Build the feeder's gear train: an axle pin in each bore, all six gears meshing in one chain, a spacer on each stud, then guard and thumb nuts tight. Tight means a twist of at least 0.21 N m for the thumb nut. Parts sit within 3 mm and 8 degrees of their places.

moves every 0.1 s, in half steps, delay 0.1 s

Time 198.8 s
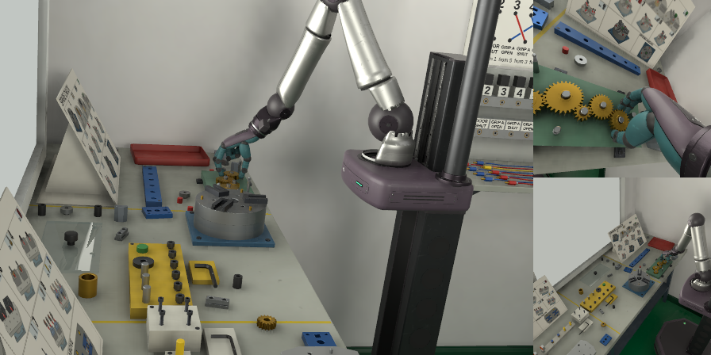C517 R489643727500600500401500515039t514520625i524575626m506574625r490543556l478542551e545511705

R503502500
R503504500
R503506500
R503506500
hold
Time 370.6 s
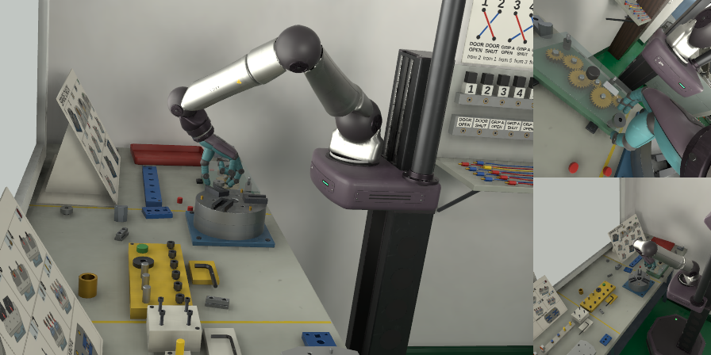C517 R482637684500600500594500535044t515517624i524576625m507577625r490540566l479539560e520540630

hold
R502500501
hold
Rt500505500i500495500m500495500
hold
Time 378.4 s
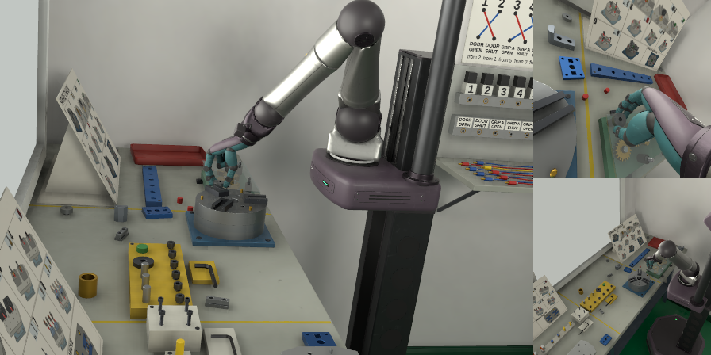C517 R482637684501600499415501553020t512529624i524564625m505564625r490543556l478542551e550518635

R503496503502572501500
R503496503502574501500t510527490
R506498502501574498500
R506498502501574498500t513529490i498485495
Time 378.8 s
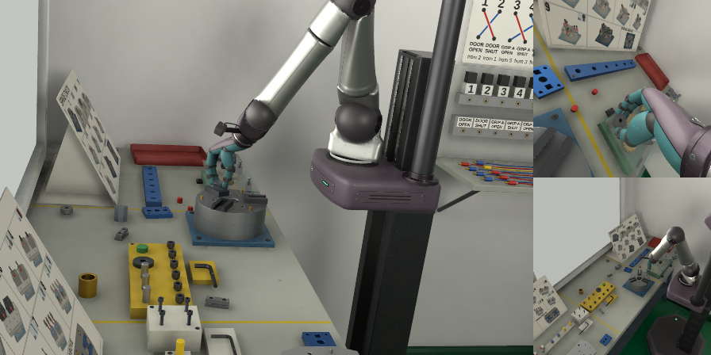C517 R482637684499600500438499578020t511528624i524562625m505564625r490543556l478542551e547511649

R507498504500572497500
R509498502500572497500
R509500502500574497500
R507500501498574499500
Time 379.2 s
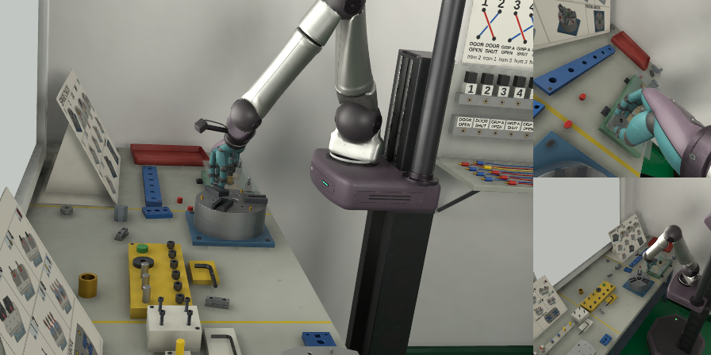C517 R481637684499600500472499596018t511529624i526561625m505564626r490543556l478542551e541511650

R507500504498574499500t513527489i495485494m500484492
R509500502498574499500
R509500502500574497500t516527490m500482492
R503498500498574499500t516528489m499486494
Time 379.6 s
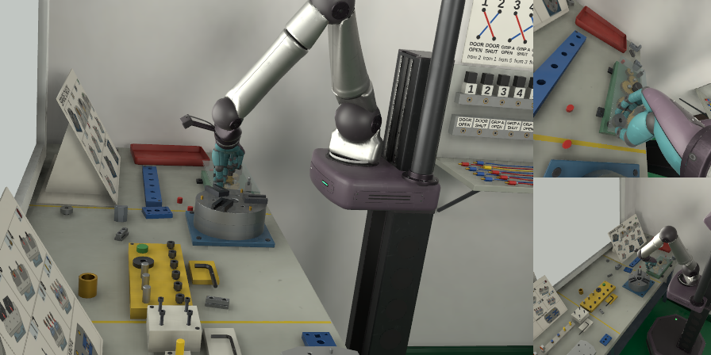C517 R482637684500600500512500599019t510529623i525562625m506563625r490543556l478542551e536514649

R500498500498574499500
R498498499500574500500t517528489i496482493m499489495e452524505
R497498500500574500500t519528489i496481492m501492496e452522507
R492498504499572502500i497480492m501495498
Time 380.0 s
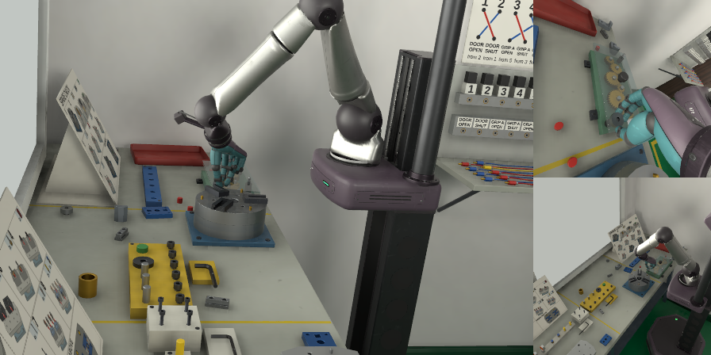C517 R483637683501600501550499587014t510531623i524564625m505557623r490543556l478542551e529518647

R491498505499570502500
R489498507499566502500t508524491i497485495m500495498
R489498507499558502500
R491498508499548502500t511524491i496483494m499493497
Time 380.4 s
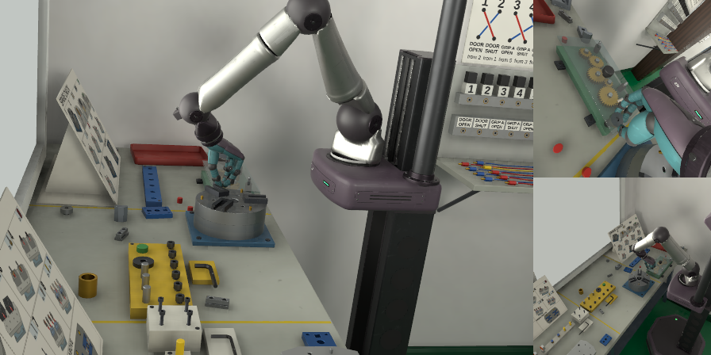C517 R483637683501600500578499562009t506535622i526564625m506555622r490543556l478542551e522521649

R491498508499536502500t513523492i495481495m499491497
R492496506499522502500
Rt512514495
R491498505500504503500i497483493
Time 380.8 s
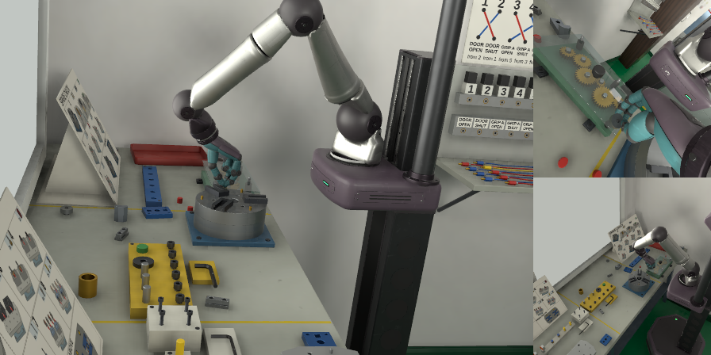C517 R483637683501600500589499545000t505546619i524562626m505554623r490543556l478542551e518523650

hold
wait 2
R489498507t506506498i499491497m500496498
Rt500499500i500500501m500500501
Rt500498500i500502500m500502500
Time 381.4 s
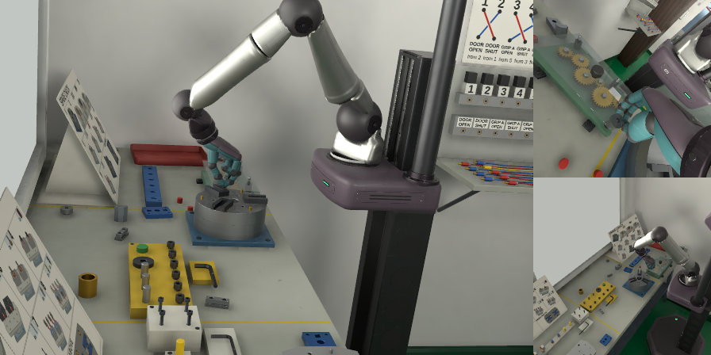C517 R483637683501600500590499544000t505546619i524562626m505554623r490543556l478542551e518523650

Rt501495501i499503500m500504500
Rt504485503i500508499m500510500r500499502l500499501
Rt506478505i499508499m501513501r500500504l501497503
Rt511472507i500505499m501514501r500497505l500499504
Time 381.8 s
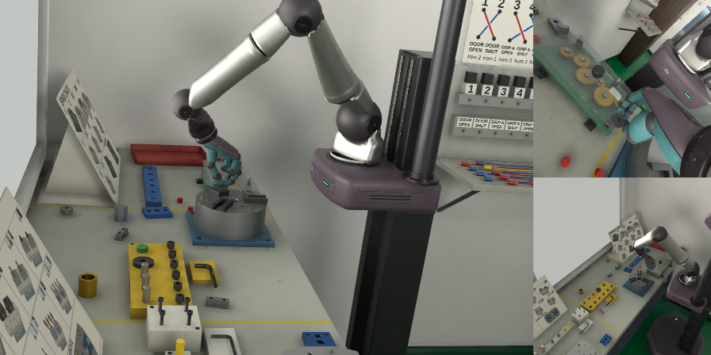C517 R483637683501600500590499545005t503545617i524569626m505562624r490542557l478541551e518523650

Rt513469507i500500499m501506501r500498506l500499503
Rt516470507i500498500m501501501l500499506
Rt511487502i500498500r500500504
Rt501498500i500505500m500505500r500500502
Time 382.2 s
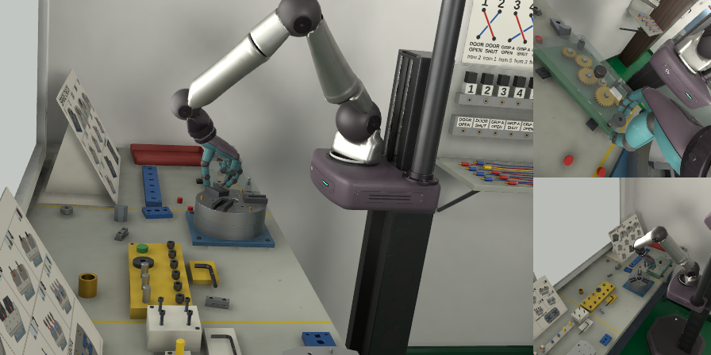C517 R481637684500600500589500545042t517514625i524571625m506571625r490540563l478539557e518523650

Rt497505500r500500502
Rm500505500
hold
hold
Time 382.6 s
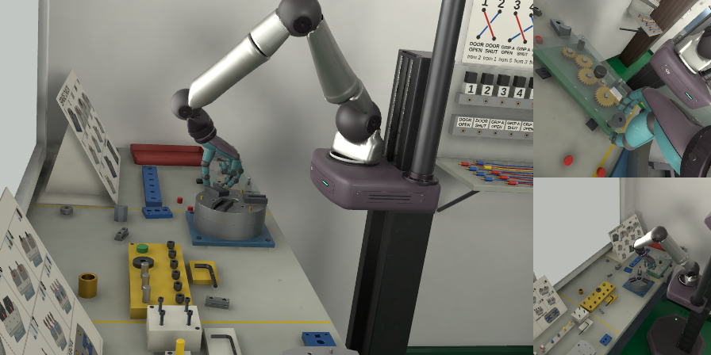C517 R482637684500600500589500545044t516517625i524576625m506576625r490540566l478539559e518523650

R502500504
R499500504
R498500506
R498498506
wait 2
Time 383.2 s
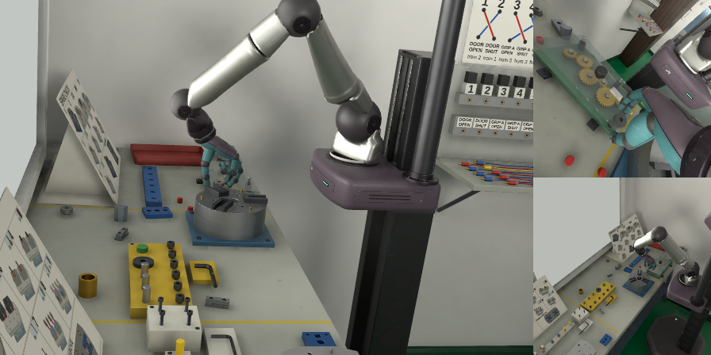C517 R481637684500600500589500545044t516517625i524576625m506576625r490540566l478539559e518524650

hold
Rt499505499i500495500m500495500
Rt500509499i499497500m500497500
Rt500504500i500496500m500496500
Rt500508499i500497500m500496499r500500499
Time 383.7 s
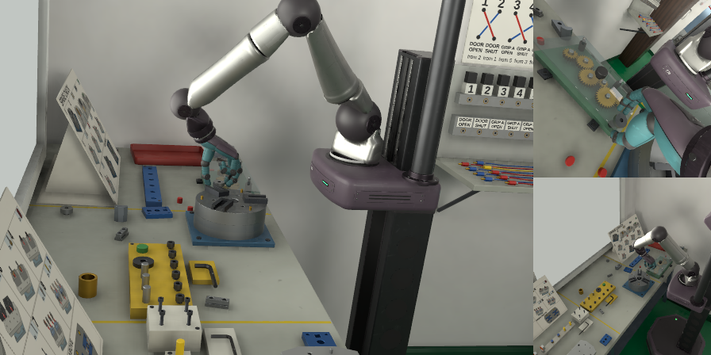C517 R481637684500600500589500545035t515523624i524573625m506573625r490540566l478539559e518524650

Rt500502500i500496500m500495500r500500501
Rt500504500i500496500m500495500
Rt500502500i500496500m500496500r500500501
Rt500503500i500496500m500498500
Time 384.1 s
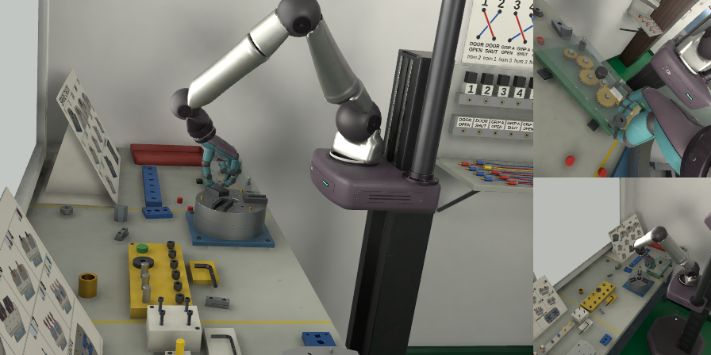C517 R481637684500600500589500545027t515526624i524569625m506568625r490540566l478539559e518524650

Rt500503500i500496500m500501500
Rt500499500i500496500
Ri500498500
Rt500510497i499495498m500494498r500500498l501500499
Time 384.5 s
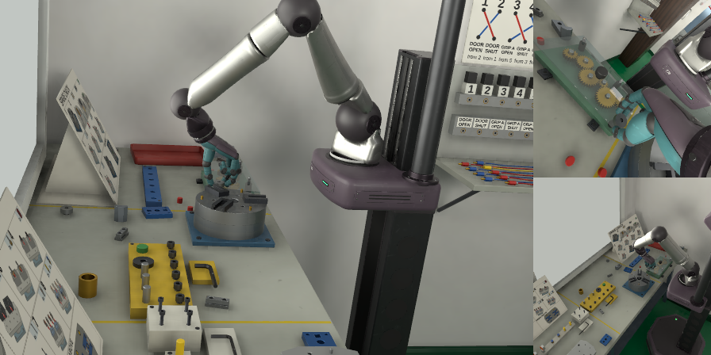C517 R481637684500600500589500545025t515527624i524565626m506569625r490540566l478539559e518524650

Rt501520494i499491497m500489496r500500497l501501497
Rt501513497i499494498m500493498
Rt501514496i499493498m499492498r500500497
Rt502517495i498492498m499491497r500500497l501500498
Rt502519494i498491497m499490496l500500498
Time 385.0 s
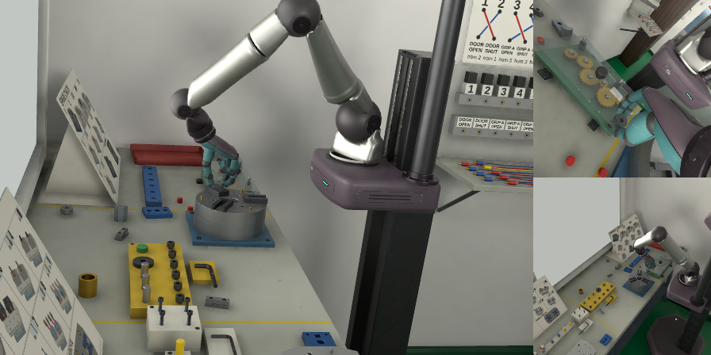C517 R481637684500600500589500545021t515529624i524564625m506567625r490540563l479540556e518524650

Rt502520494m500489496r500500497l500500498
Rt502523492i499489496m500488495l500500498
Rt503525491i499488496m500487495r500501497l500501498
Rt503527490i498487496m499486495r500501497l500501498
Rl500501498
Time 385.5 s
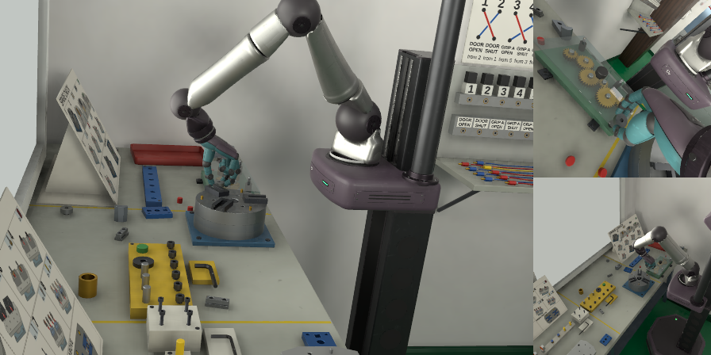C517 R481637684500600500589500545019t515530624i524563625m506567625r490541558l479541553e518524650

Rr500501498
R502500501500504500500t503527489m500486494l500501499
R503500500500508500500
R503500500500514500500r500501499
R502498501500516500500
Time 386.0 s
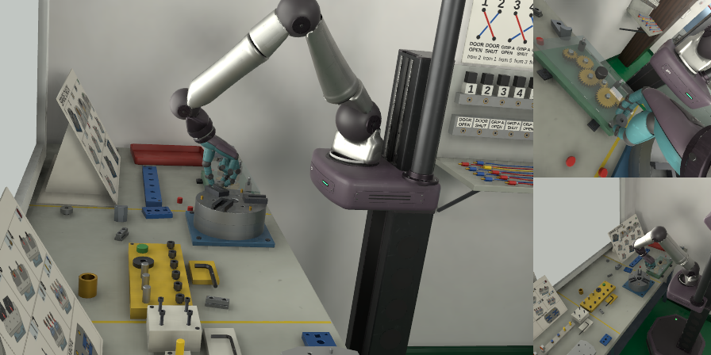C517 R481637684500600500590500544019t515530624i524563625m506567625r490542557l478542551e518524650

R502498501500518500500
R503500500500520500500
R503500500500520500500
R503500500500520500500
